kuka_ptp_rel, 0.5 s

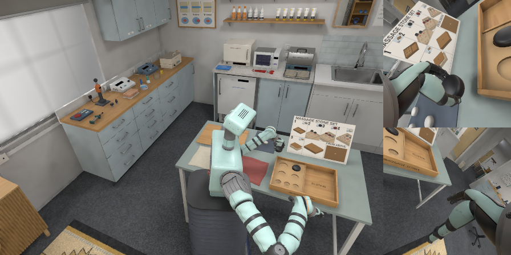R joints 44 74 -43 128 75 -75 66, 454 -214 188, 0 0 -100, 94 35 0, 81, tips 13 -10 103, 18 89 104, 3 90 105. L joints 13 20 27 109 46 -105 38, 454 468 91, 0 0 -100, -92 -40 0, 49, tips 13 -8 105, 18 -70 105, 3 -70 105. Torso joints 291. Base. Camera -28 -966 1296, -11 81 -57, 99 9 -6

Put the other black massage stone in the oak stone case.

R: PTP_REL {A1 0.10, A2 -0.10, A3 -0.06, A4 0.04, A5 -0.02, A6 -0.18, A7 0.16}
L: PTP_REL {A1 1.08, A2 -8.41, A3 -13.67, A4 6.34, A5 -10.83, A6 -4.97, A7 12.34}
L: GRIP(34.7)
